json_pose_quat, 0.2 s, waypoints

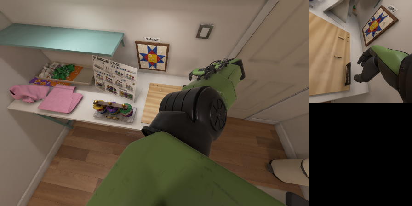R 123 -734 907, 3 -11 -99, 100 -5 4, 37, tips 15 17 125, 23 69 126, 6 70 125, -10 40 66. Base. Head -58 60. Camera 85 -57 1557, 26 -42 -87, -85 -53 0
{"arm": {"position": [0.123, -0.734, 0.907], "rotation": [0.052, 0.725, 0.686, -0.025], "gripper": 0.037, "thumb": [0.015, 0.017, 0.125], "index": [0.023, 0.069, 0.126], "middle": [0.006, 0.070, 0.125], "ring": [-0.010, 0.040, 0.066]}, "base": [0.000, 0.000, 0.000], "head": [-1.012, 1.049]}

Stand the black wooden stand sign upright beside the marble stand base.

{"arm": {"position": [0.118, -0.737, 0.899], "rotation": [0.036, 0.775, 0.630, -0.008], "gripper": 0.026, "thumb": [0.015, 0.028, 0.125], "index": [0.023, 0.066, 0.126], "middle": [0.006, 0.066, 0.125], "ring": [-0.010, 0.039, 0.065]}, "head": [-1.009, 1.047]}
